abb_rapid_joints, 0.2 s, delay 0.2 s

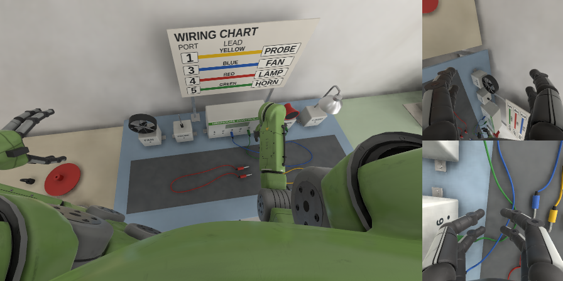R joints 14 -32 64 72 128 125 -67, 412 -311 56, 1 -16 -99, -99 -13 1, 26, tips 19 -21 146, 18 21 147, -18 22 147, -18 -22 147. L joints 63 -20 71 93 161 157 -108, 401 443 346, 70 -11 -71, 69 -14 71, 126, tips 18 74 147, 18 -74 147, -18 -74 147, -18 74 147. Torso joints 753. Base. Head -9 63. Camera 101 -4 777, 45 -7 -89, -15 -99 0
T_ROB_R: MoveAbsJ [13.7,-32.5,63.7,72.1,128.0,124.7,-66.6], vmax, fine, tool0;
T_ROB_R: g_MoveTo 26.4;
T_ROB_R: Set_thumb [18.6,-21.1,146.3];
T_ROB_R: Set_index [18.4,21.3,146.8];
T_ROB_R: Set_middle [-18.4,21.6,146.6];
T_ROB_R: Set_ring [-18.4,-21.7,146.8];
T_ROB_L: MoveAbsJ [62.7,-20.5,71.2,93.3,160.8,156.9,-108.2], vmax, fine, tool0;
T_ROB_L: g_MoveTo 126.1;
T_ROB_L: Set_thumb [18.4,74.0,146.6];
T_ROB_L: Set_index [18.4,-74.1,146.5];
T_ROB_L: Set_middle [-18.4,-74.1,146.5];
T_ROB_L: Set_ring [-18.4,74.1,146.5];
Set_torso [753.1];
Set_base [0.0,0.0,0.0];
Set_head [-8.5,62.9];

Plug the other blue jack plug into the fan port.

T_ROB_R: MoveAbsJ [13.7,-32.6,63.7,72.3,128.0,124.7,-66.6], vmax, fine, tool0;
T_ROB_R: g_MoveTo 26.8;
T_ROB_R: Set_thumb [18.6,-21.2,146.3];
T_ROB_R: Set_index [18.4,21.7,146.1];
T_ROB_R: Set_middle [-18.4,21.7,146.8];
T_ROB_R: Set_ring [-18.4,-21.7,147.0];
T_ROB_L: MoveAbsJ [62.7,-20.5,71.2,93.3,160.9,156.8,-108.2], vmax, fine, tool0;
Set_base [-63.6,-48.3,0.0];
